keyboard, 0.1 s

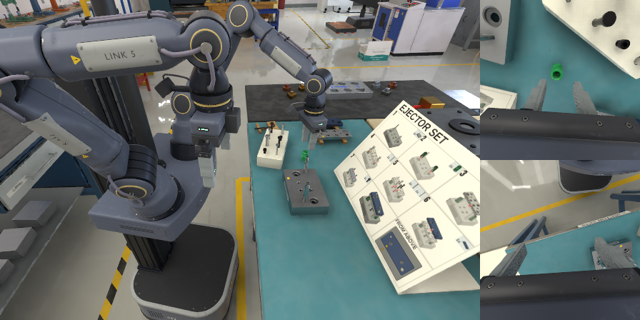R -51 309 392, 0 100 0, 20 0 98, 110. L 234 514 751, 0 100 1, -25 0 97, 42. Base. Camera 589, -1 62 79, 100 2 0

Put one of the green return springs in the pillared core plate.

L> a1 f2 s2 e3
